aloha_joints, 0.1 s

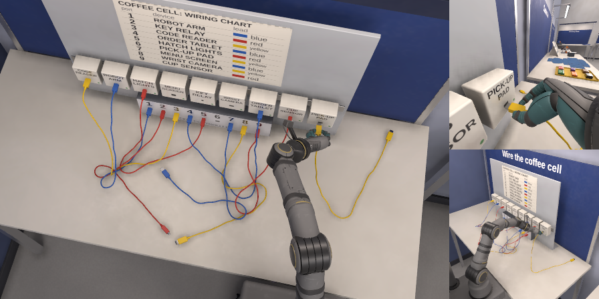R joints -16 29 6 88 109 -57 -18, 631 50 190, 72 0 -70, 5 -100 5, 6, tips 13 25 104, 13 51 105, 6 38 53. Torso joints 508. Base. Camera -86 193 1755, 36 7 -93, 20 -98 0
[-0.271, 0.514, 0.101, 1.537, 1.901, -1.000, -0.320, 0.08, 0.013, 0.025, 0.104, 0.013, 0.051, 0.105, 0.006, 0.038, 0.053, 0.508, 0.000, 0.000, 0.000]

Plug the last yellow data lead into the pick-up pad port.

[-0.258, 0.528, 0.108, 1.504, 1.926, -0.992, -0.330, 0.00, 0.014, 0.032, 0.102, 0.014, 0.044, 0.103, 0.005, 0.038, 0.054, 0.508, 0.000, 0.000, 0.000]
